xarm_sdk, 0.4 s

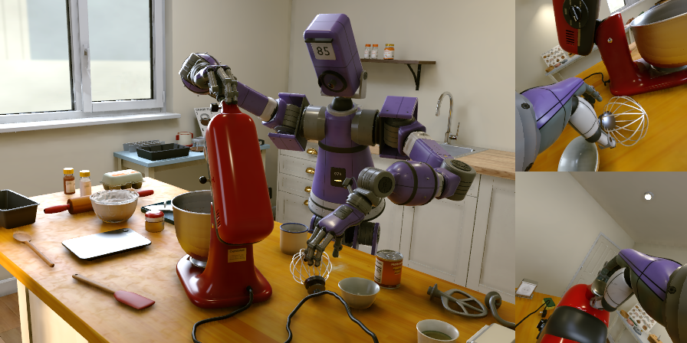R 688 -106 464, 45 53 -72, 53 49 69, 28, tips 16 20 125, 23 63 125, 8 63 124, -11 43 55. L 597 114 101, 1 -19 -98, -89 45 -10, 82, tips 14 -1 125, 21 -96 126, 2 -101 125, -12 -93 122. Base. Camera 1748 428 587, -89 -38 -23, -40 92 3
right.set_servo_cartesian([687.7, -105.7, 464.3, 136.0, -3.8, 136.1])
right.set_gripper_position(251)
right.move_thumb(16.3, 19.6, 124.7)
right.move_index(23.2, 62.9, 124.8)
right.move_middle(8.1, 63.0, 123.5)
right.move_ring(-10.6, 43.2, 55.4)
left.set_servo_cartesian([597.3, 114.5, 101.1, -174.4, -9.7, -118.1])
left.set_gripper_position(730)
left.move_thumb(14.4, -1.1, 124.8)
left.move_index(21.1, -95.6, 125.7)
left.move_middle(1.9, -101.5, 124.7)
left.move_ring(-11.6, -92.9, 121.7)
base.move(0.0, 0.0, 0.0)

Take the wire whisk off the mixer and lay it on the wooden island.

right.set_servo_cartesian([686.3, -103.6, 461.8, 135.7, -4.0, 136.3])
right.set_gripper_position(121)
right.move_thumb(21.2, 52.6, 115.4)
right.move_index(20.7, 44.9, 117.7)
right.move_middle(5.5, 44.8, 113.6)
right.move_ring(-10.6, 43.2, 55.3)
left.set_servo_cartesian([597.4, 123.3, 130.7, -174.4, -9.8, -118.1])
left.set_gripper_position(679)
left.move_thumb(14.5, -1.1, 124.8)
left.move_index(21.1, -92.7, 124.9)
left.move_middle(3.9, -93.5, 125.7)
left.move_ring(-12.6, -92.9, 121.7)
